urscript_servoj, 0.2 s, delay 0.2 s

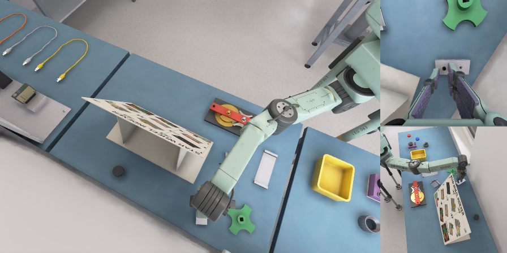R joints 2 103 -87 35 -85 103 -123, 886 191 56, -1 0 -100, 40 92 0, 18. Torso joints 569. Base. Camera 947 192 776, -15 -37 -92, -94 33 2
servoj([0.0297, 1.7977, -1.5101, 0.6048, -1.4840, 1.7979, -2.1386])
rq_move(216)
set_torso([0.569])
set_base([0.000, 0.000, 0.0000])

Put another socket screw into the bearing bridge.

servoj([0.0067, 1.7941, -1.5201, 0.5593, -1.4959, 1.7871, -2.1772])
set_base([0.000, 0.000, -0.0002])
